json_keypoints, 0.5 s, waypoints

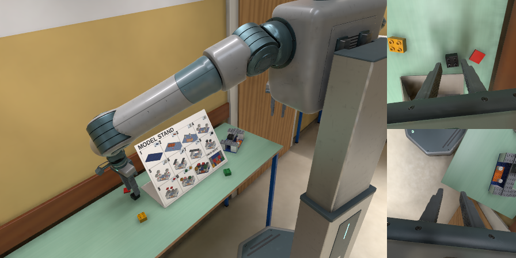R 362 -199 209, 0 0 -100, 83 56 0, 39. L 442 582 51, 5 -13 -99, 94 34 0, 46. Base. Camera -449 701 853, 76 -39 -52, -49 -87 -8
{"right": {"points": [361.8, -199.2, 328.7, 337.2, -216.0, 208.7, 386.5, -182.7, 208.7]}, "left": {"points": [436.4, 597.8, 170.0, 472.8, 593.2, 51.2, 411.3, 570.7, 51.2]}, "base": [0.0, 0.0, 0.000]}

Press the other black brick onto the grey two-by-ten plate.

{"right": {"points": [362.2, -200.5, 328.5, 337.3, -216.5, 208.6, 386.4, -183.9, 208.5]}, "left": {"points": [440.4, 595.8, 140.0, 476.9, 591.3, 21.1, 415.4, 568.7, 21.2]}, "base": [0.0, -0.3, 0.000]}
